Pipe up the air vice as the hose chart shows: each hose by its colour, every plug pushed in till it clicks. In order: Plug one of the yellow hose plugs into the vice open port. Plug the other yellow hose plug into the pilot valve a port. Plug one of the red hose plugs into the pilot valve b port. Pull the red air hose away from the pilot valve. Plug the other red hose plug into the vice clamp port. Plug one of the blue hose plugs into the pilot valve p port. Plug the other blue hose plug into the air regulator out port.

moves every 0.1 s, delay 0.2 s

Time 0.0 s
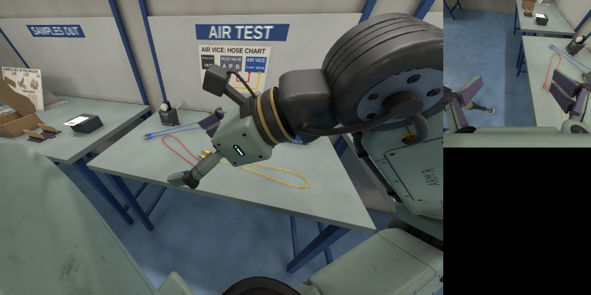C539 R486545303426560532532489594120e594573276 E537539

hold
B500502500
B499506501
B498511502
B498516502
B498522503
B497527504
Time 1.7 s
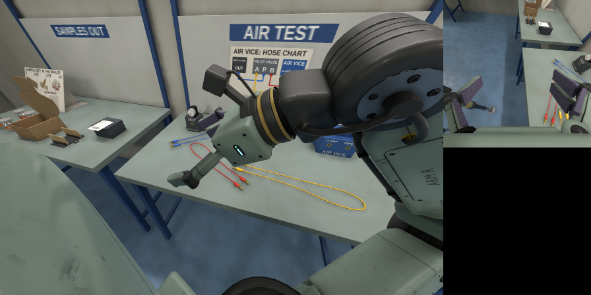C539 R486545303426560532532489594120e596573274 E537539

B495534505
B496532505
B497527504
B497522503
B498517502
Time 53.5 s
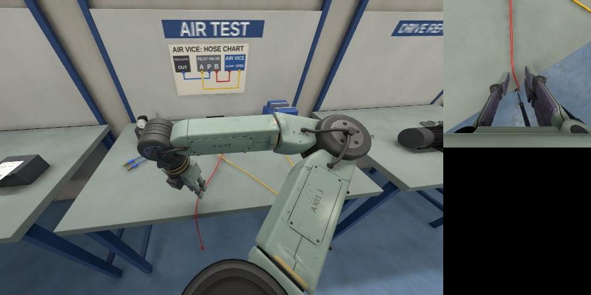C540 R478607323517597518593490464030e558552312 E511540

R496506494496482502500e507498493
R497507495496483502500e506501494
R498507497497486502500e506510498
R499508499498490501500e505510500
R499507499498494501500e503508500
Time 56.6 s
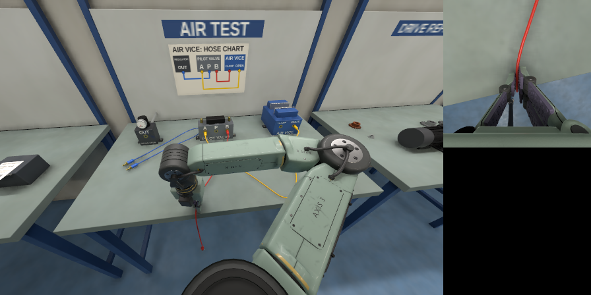C540 R478623319508599513599494490003e564561311 E511540

hold
R500499500
R500496500
R500492501
R499487504
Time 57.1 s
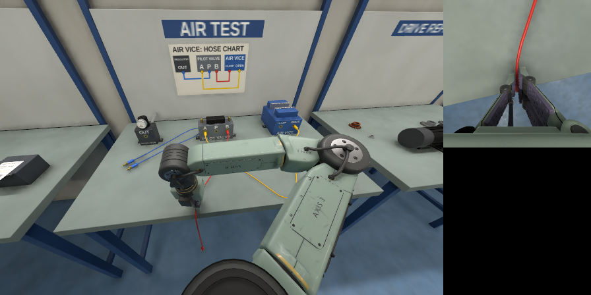C540 R478623319507599513599494490003e564560311 E511540

R499484507
R499486507
R499491505
R499495502
hold
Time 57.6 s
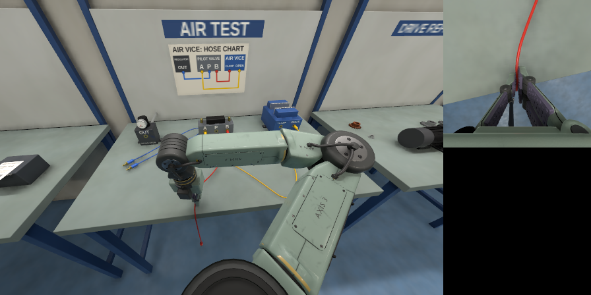C540 R477616322507599513599494490003e563558310 E511540

hold
hold
hold
hold
hold
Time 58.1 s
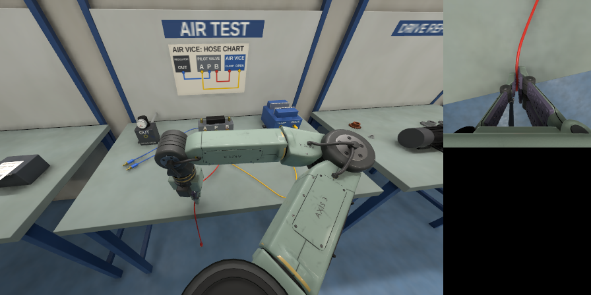C540 R477616322507599513599494490003e563557310 E511540

hold
hold
hold
hold
hold
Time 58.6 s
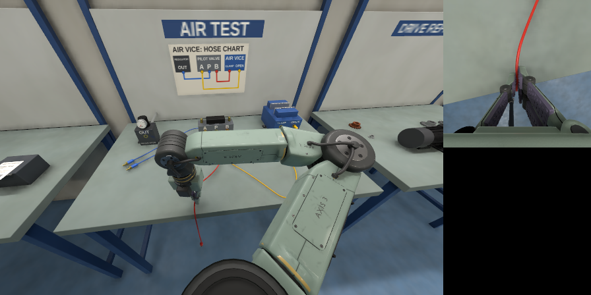C540 R477616322507599513599494490003e563557310 E511540

hold
R502497502
R504494504
R507488507501500500500
R509482510501500499500e505497494
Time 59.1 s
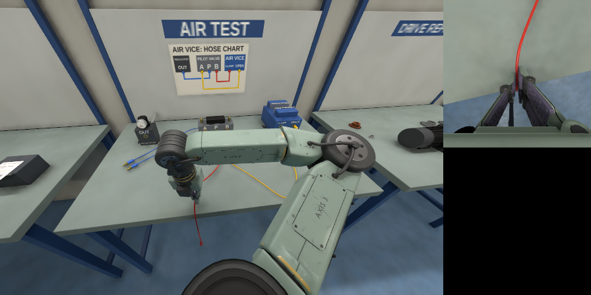C540 R478615323507599513599494490003e564557309 E511540

R513476514502500498500
R516471517503500498500
R519467520505499497500
R519467521506499497500
R520467522506500496500
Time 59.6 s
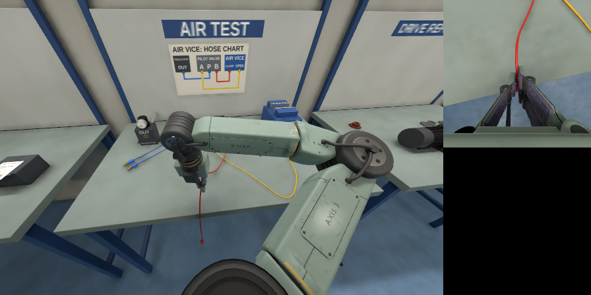C540 R486601331510598518599492490003e568553303 E511540

R521466522506500496500
R521466523507499496500e504491490
R520467523507499496500
R520467523506499496500
R519467523506499496500
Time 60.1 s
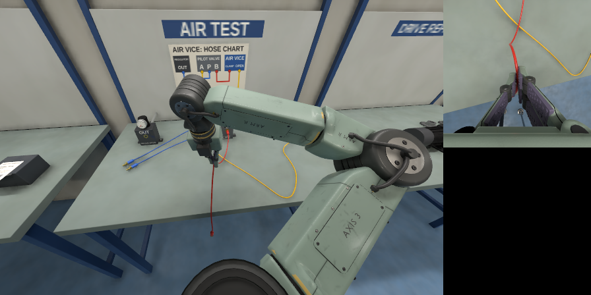C540 R496584342515595529599487490003e570548297 E511540

R518468524507499496500
R518468525507500496500
R517468525506499496500
R516467527507499497500
R514468529507499497500
